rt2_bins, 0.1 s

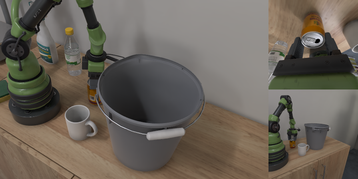R 225 -5 105, -10 1 -100, -13 -99 0, 58. Camera 165 -679 651, 23 72 -66, 96 -26 6

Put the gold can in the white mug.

0 125 125 143 128 128 128 108
